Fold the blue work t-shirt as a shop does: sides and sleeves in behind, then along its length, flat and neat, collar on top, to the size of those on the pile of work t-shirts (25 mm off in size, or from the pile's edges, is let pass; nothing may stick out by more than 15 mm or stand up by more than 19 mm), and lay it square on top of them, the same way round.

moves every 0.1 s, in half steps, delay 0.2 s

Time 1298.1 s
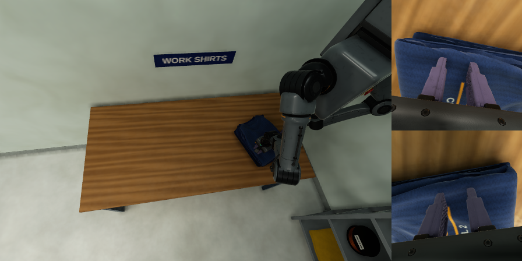C563 R686784394500600501551501414031e754675387 L632785363500600500450500587031e610675298

R475500538 L477500540
R477502538 L480500541
R479502534 L481500538
R479500532 L482502535e506514519
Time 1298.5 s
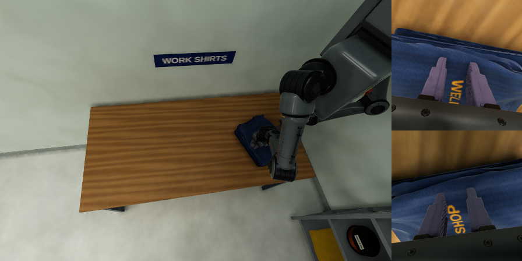C563 R680784403500600501551501414031e751678390 L627785372500600499450501587031e610678302

R480500530 L482502531e508514519
R482500529 L484500530e503512518
R485500526 L485500528e501510517
R487500521 L489500522e501510513
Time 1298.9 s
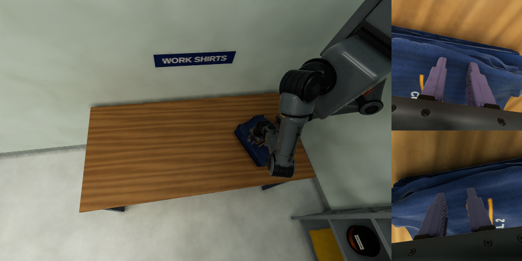C563 R676785410500600501551501414031e748681392 L623785379500600499450501587031e610681306

R494500511 L494500511e501506508
R499500503
hold
L500502500
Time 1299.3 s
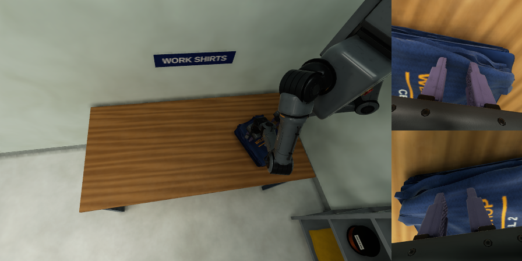C563 R674784414500600501551501414031e746682393 L621785383500600499450501587031e611682308

hold
R500504500 L500504500
R500508500 L500506500
R497510499 L501508502
